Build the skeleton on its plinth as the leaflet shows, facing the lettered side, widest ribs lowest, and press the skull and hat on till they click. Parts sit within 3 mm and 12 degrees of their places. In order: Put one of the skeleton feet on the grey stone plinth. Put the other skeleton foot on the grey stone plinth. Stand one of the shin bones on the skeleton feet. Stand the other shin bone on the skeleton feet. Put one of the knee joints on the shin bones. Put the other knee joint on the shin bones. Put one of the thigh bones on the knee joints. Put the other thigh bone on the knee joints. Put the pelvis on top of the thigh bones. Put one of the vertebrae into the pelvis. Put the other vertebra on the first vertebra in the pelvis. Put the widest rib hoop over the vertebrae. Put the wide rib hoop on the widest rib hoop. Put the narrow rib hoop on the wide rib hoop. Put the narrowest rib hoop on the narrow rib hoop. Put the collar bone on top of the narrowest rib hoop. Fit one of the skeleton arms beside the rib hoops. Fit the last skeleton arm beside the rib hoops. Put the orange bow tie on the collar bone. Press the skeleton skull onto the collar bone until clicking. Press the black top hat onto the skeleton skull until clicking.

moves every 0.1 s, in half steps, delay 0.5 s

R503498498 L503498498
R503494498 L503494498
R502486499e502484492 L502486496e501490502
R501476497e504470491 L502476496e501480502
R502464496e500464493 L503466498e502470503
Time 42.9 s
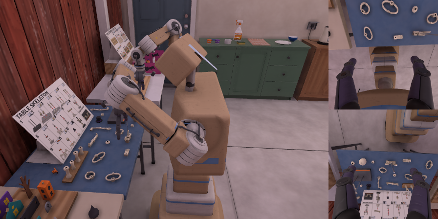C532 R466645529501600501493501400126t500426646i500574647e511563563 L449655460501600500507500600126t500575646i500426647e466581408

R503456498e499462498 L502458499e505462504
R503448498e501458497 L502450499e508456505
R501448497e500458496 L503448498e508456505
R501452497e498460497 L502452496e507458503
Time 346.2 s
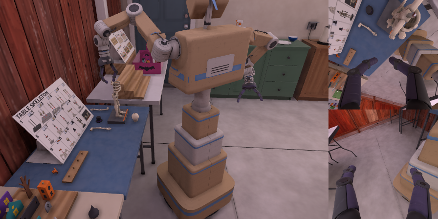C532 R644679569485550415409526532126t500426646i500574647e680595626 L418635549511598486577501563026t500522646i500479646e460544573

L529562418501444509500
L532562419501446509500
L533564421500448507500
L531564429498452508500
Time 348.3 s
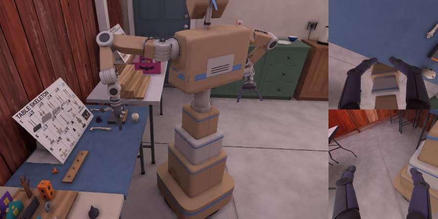C532 R644679569485550415409526532126t500426646i500574647e680595626 L435680497501600499461501592026t500522646i500479646e425573535

B491545438
B491550432
B490553428
L499500498 B490552429
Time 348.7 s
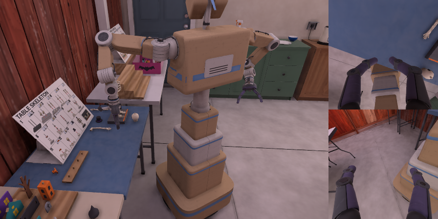C532 R642679563481550415410526535126t500426646i500574647e680595618 L430680500501600499465501594026t500522646i500479646e421573537

B491549432
B492546437
B493538449
B493531458
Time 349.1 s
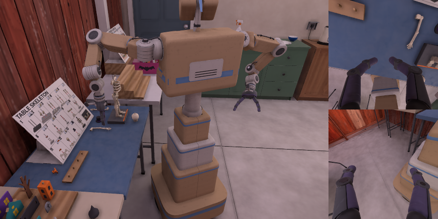C532 R626679534466550420418526551126t500426646i500574647e675595582 L407680512501600499483501598026t500522646i500479646e405573551

B495520472
B498510486
hold
hold
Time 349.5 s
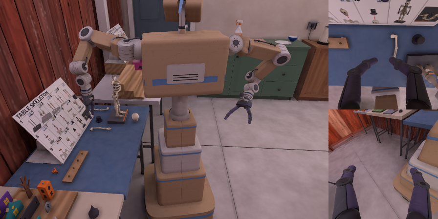C532 R604679507451550429430526567126t500426646i500574647e661595545 L385681530501600499503501600026t500522646i500479646e392573568

hold
hold
hold
hold
